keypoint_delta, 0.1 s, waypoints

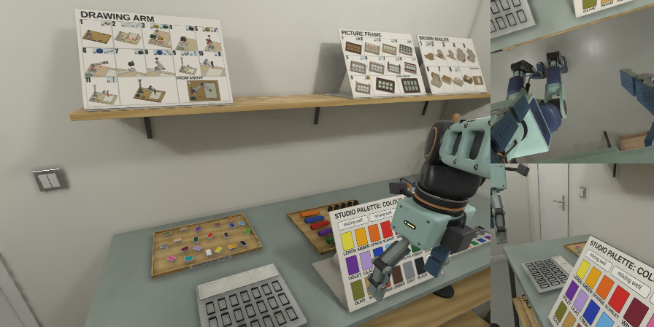R 307 375 296, 0 100 0, 95 0 32, 138. Base. Camera 666, 0 39 92, 100 0 0

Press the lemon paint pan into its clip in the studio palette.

R473506516508500503492500497 B501500500
